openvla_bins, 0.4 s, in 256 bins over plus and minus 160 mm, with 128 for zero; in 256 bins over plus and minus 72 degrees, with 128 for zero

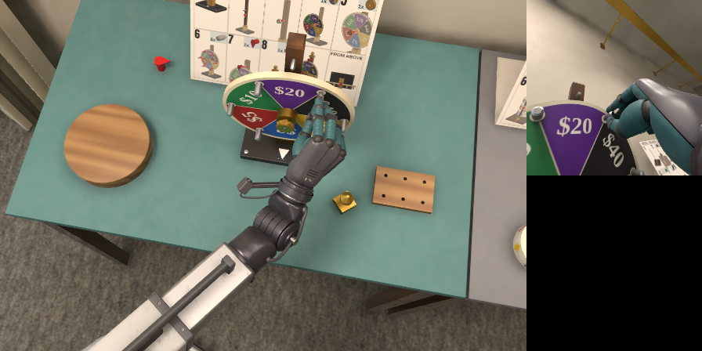R 98 -119 892, 16 -93 33, 49 -22 -84, 0, tips 14 41 121, 24 60 122, 6 50 122, -8 29 64, -17 30 57. Base. Camera 1131, 0 -32 -95

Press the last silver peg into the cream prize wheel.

129 120 130 128 127 127 0 128 129 128 128 127 128 128 128 128 128 128 128 128 128 128 128 128 128
